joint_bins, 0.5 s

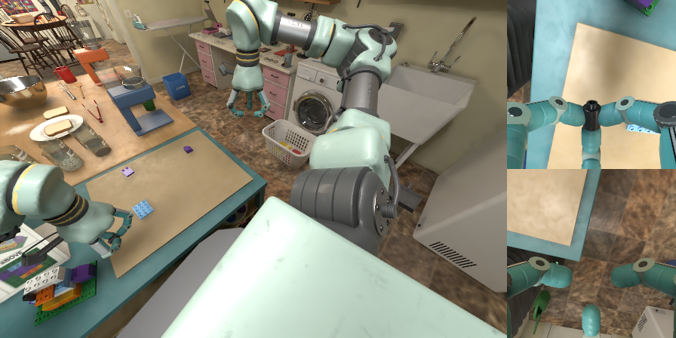R joints 141 77 -125 109 -119 125 -78, 375 -458 1119, 0 0 -100, -44 -90 0, 40, tips 0 -28 133, 24 14 133, -25 14 133. L joints 78 17 -77 106 -145 127 74, 444 26 971, 0 0 -100, 83 55 0, 7, tips 0 13 132, 11 -6 132, -8 -5 131. Torso joints 401. Base. Head -54 50. Camera 71 -65 1431, 38 -52 -77, -81 -59 0

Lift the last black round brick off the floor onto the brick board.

128 128 128 128 128 128 128 72 128 128 128 128 128 128 128 128 128 126 82 114 68 127 106 154 8 128 128 128 128 128 128 128 128 128 128 128 128 128 128 128
